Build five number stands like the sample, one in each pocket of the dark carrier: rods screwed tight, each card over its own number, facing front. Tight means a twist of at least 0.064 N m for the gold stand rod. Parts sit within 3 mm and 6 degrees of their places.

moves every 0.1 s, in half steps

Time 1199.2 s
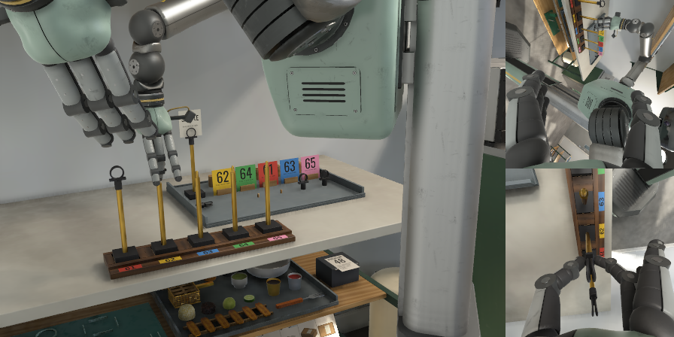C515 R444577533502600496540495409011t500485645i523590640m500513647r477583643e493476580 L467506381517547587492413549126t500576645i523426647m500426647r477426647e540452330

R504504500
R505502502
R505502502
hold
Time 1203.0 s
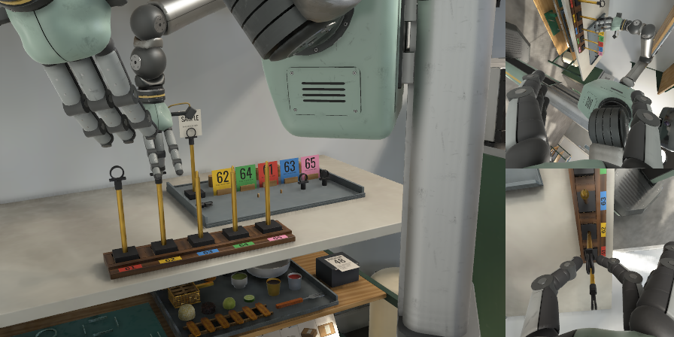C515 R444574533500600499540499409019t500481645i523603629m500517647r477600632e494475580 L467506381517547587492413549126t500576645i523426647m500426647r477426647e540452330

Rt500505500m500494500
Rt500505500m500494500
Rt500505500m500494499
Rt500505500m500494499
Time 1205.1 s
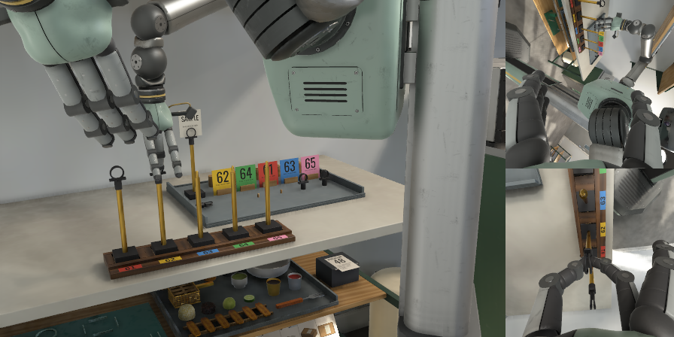C515 R444574532500600499541499409000t500493643i523593637m500505645r477596635e493475580 L467506380517547587492413549126t500576645i523426647m500426647r477426647e540452330

R502522505t500511495m500480489
R502524505t500512495i500497502m500478489r500501499
R502526504t500512494m500477488
Rt500513494i500498501m500476487r500502499
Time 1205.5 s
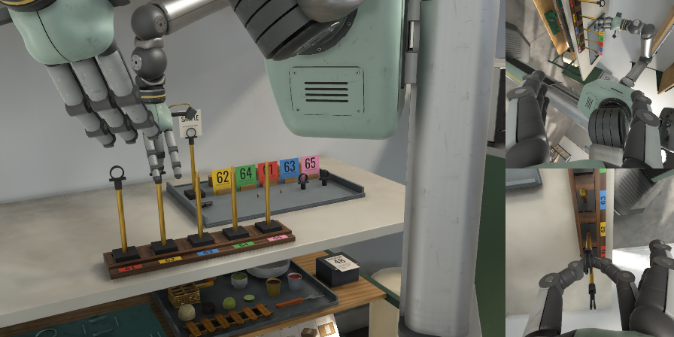C515 R444574532499600499541499409000t500493642i523590639m500505644r477592638e493475580 L468506380517547587492413549126t500576645i523426647m500426647r477426647e540452330

Rt500514493i500498501m500475486
Ri500498501m500474486r500502499
Rt500515493i500498501m500473485
R504526505t500516492m500472484r500499501
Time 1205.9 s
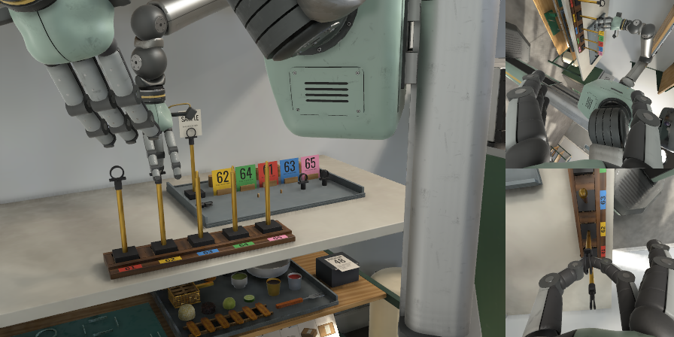C515 R444574532499600499541499409000t500493642i523587640m500505644r477593637e493475580 L468506380517547587492413549126t500576645i523426647m500426647r477426647e540452330

Ri500498501m500471483
R502524505t500517491i500497502m500470482r500499500
R502520505t500516492i500495503m500472484r500498501
R502516505t500513494i500494503m500477488r500497502
R504510505t500510495i500494503m500480490r500493504
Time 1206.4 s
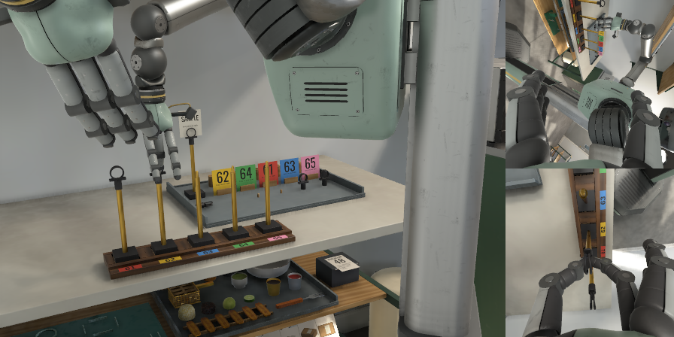C515 R444574532500600499541499409000t500493642i523582643m500505644r477591638e493475580 L467506380517547587492413549126t500576645i523426647m500426647r477426647e540452330

R504506505t500508497m500483492
R502500504t500507497m500485493r500495503
R503496503t500498501i500522486m500499500r500516489
R503492501t500502499i500518489m500493497r500512492
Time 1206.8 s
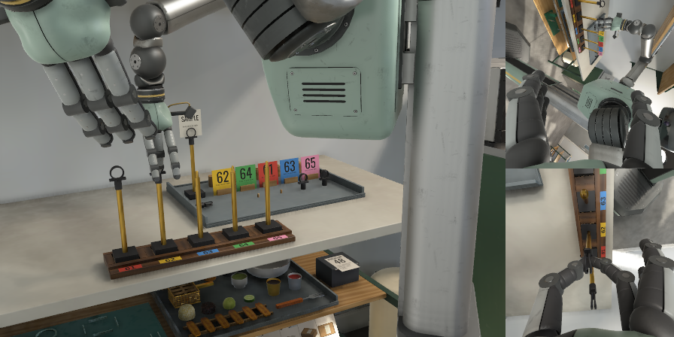C515 R444574532500600498541498409000t500492643i523584642m500505645r477588640e494475580 L467506381517547587492413549126t500576645i523426647m500426647r477426647e540452330

R503488501t500505498i500507496m500489495r500502498
R503488501i500494504m500489495r500494504
R503490503r500493504
R503492503t500498501i500510492m500502501r500510492
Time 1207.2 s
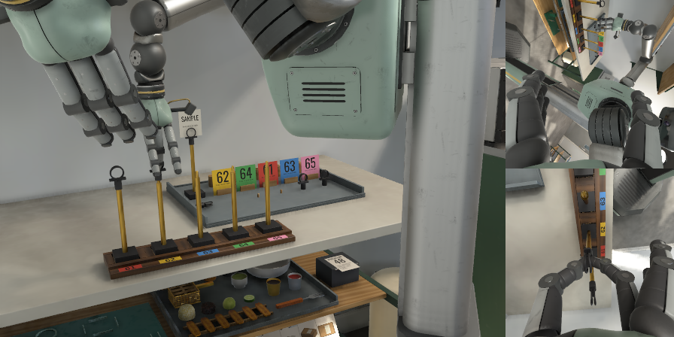C515 R444572533500600499540499409000t500491643i523590639m500505645r477590638e494474580 L467506381517547587492413549126t500576645i523426647m500426647r477426647e540452330

R503492501t500501500i500510492m500497499r500510493
Rt500505498i500503498m500491496r500503498
R503496501t500507497i500494505m500489495r500494505
Ri500494505r500494505
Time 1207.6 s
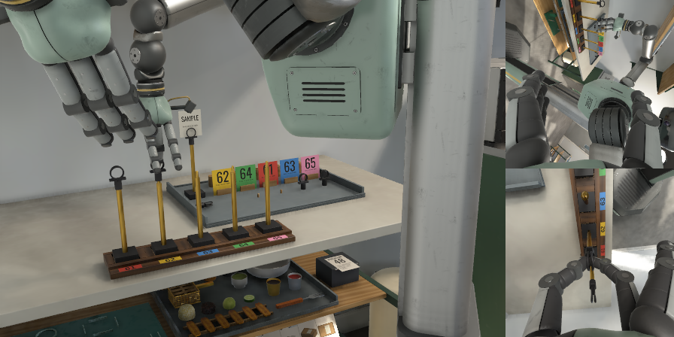C515 R444571533500600499540499409000t500491644i523596635m500504645r477596635e494473580 L467506381517547587492413549126t500576645i523426647m500426647r477426647e540452330

Ri500493505r500493505
Ri500495504r500494504
Ri500495503
Ri500496503r500495503
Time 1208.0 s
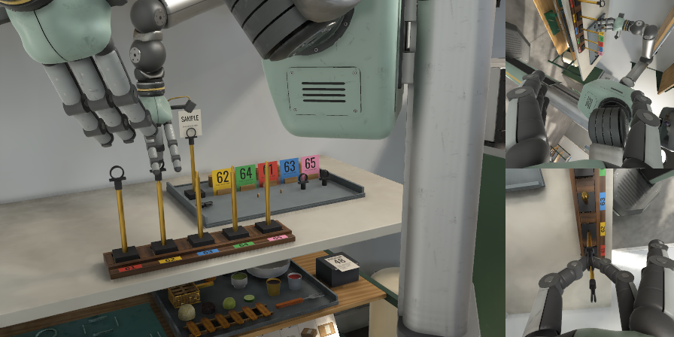C515 R444571533500600499540499409000t500491644i523589640m500504645r477589640e494473580 L467506381517547587492413549126t500576645i523426647m500426647r477426647e540452330

Rr500495503
R503500501i500498501
R503504501i500501499r500497502
R503506501
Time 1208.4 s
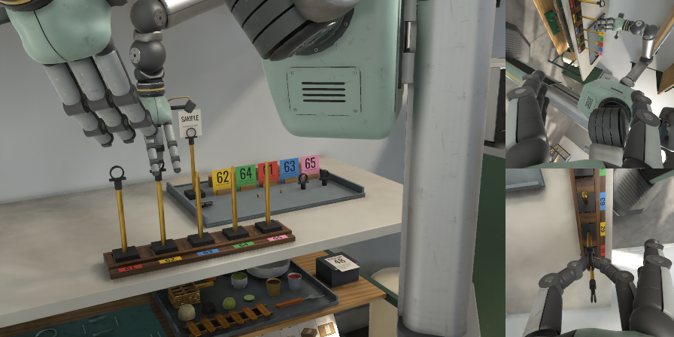C515 R444571533500600499540499409000t500491644i523586642m500504645r477584643e494473580 L467506381517547587492413549126t500576645i523426647m500426647r477426647e540452330

R503506501i500499500
R503506501i500497502r500500499
R503506501i500496502r500501499
R503504501i500496502r500500499
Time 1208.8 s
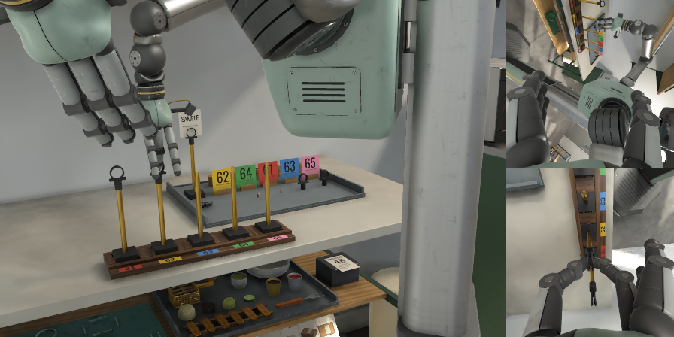C515 R444573533500600499541499409000t500491644i523585642m500504645r477583643e494474580 L467506381517547587492413549126t500576645i523426647m500426647r477426647e540452330

Ri500498501r500497502
Ri500498501r500496502
Ri500498501r500496502
Rr500498500
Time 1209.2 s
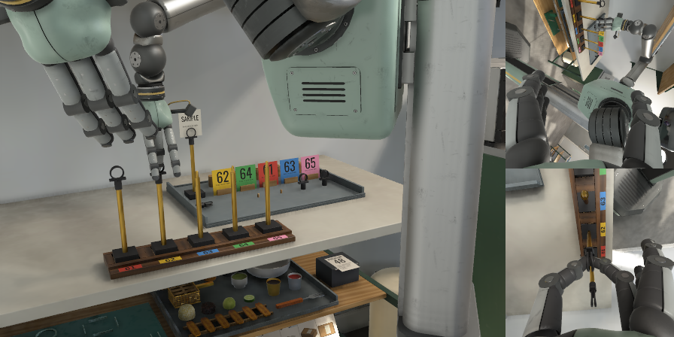C515 R444573533500600499541499409000t500491644i523581644m500504645r477579645e494474580 L467506381517547587492413549126t500576645i523426647m500426647r477426647e540452330

Rt500504498i500501499m500493496r500502499
Rt500496500i500510494m500503499r500512493
Rt500486501i500517489m500515501r500519489
Rt500484501i500518487m500519502r500519487
Rt500487501i500513490
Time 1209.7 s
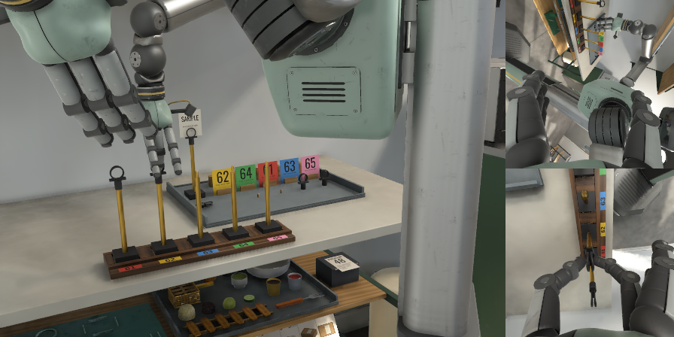C515 R444573533500600499540499409016t500482644i523595635m500515646r477597634e494474580 L467506381517547587492413549126t500576645i523426647m500426647r477426647e540452330

hold
Rr500504496
hold
hold
hold
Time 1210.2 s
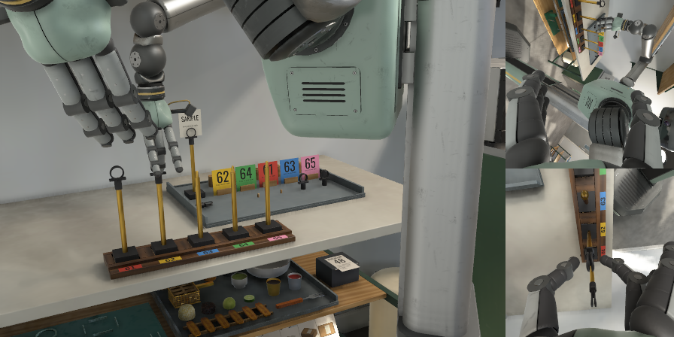C515 R444573533500600499540499409031t500475645i523602629m500524647r477599633e494474580 L467506381517547587492413549126t500576645i523426647m500426647r477426647e540452330

R503494501
R503488501
R503480503e503482497
R503472503e506468493
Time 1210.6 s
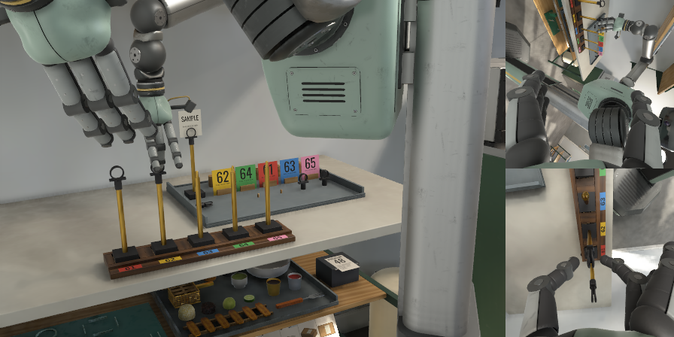C515 R444570533500600499540499409031t500475645i523602629m500524647r477599633e494473580 L467506381517547587492413549126t500576645i523426647m500426647r477426647e540452330

R504464505500498500500e508458494
R507460512
R507468532500498500500
R508486553500496500500
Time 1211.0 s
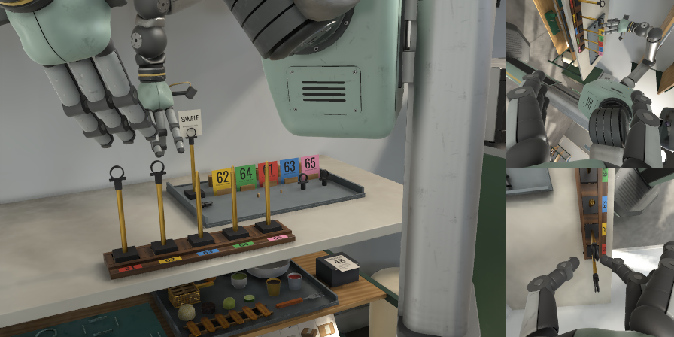C515 R445563537500600499542499409031t500475645i523602629m500524647r477599633e498466580 L467506380517547587492413549126t500576645i523426647m500426647r477426647e540451330

R510498572500494500500
R510506583503492501500e539502524
R510508587503492501500
R510508587501492502500
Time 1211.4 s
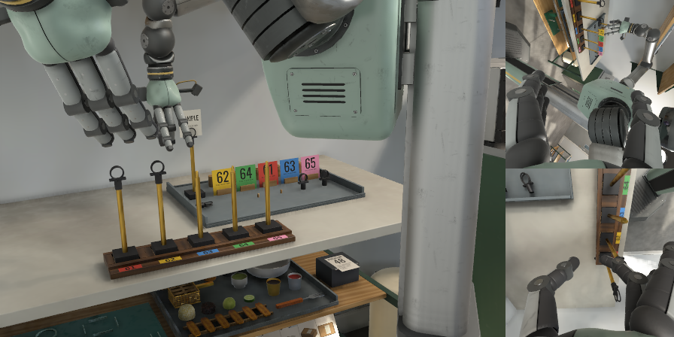C515 R446564555500600499547499412031t500475645i523602629m500524647r477599633e507467586 L467506381517547587492413549126t500576645i523426647m500426647r477426647e540452330

R512512582500494500500
R514518581502494499500
R514530577503492501500
R515540574501492502500
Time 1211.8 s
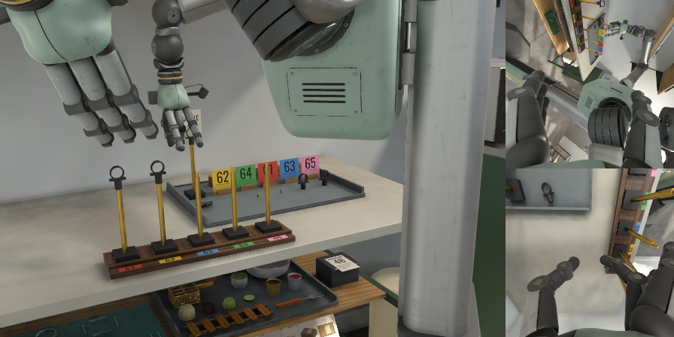C515 R449570572500600500552500415031t500475645i523602629m500524647r477599633e514471591 L467506381517547587492413549126t500576645i523426647m500426647r477426647e540452330

R517546569500492500500
R517550569502492499500
R518552571503492501500
R516548572501494502500
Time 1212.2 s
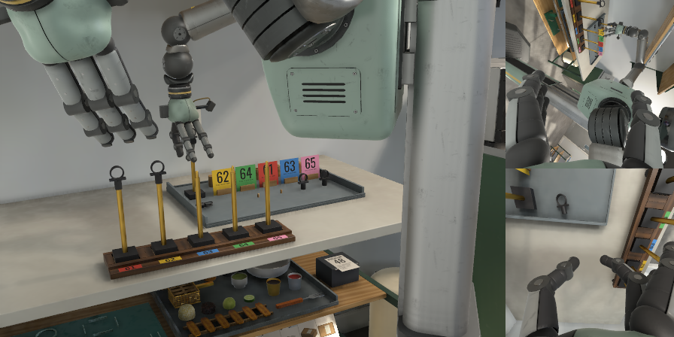C515 R452581587500600500557500418031t500475645i523602629m500524647r477599633e518477594 L467506381517547587492413549126t500576645i523426647m500426647r477426647e540452330

R517546569501494502500e516542512
R516548567501492502500
R516552567500492500500
R511552565500494500500e500540504
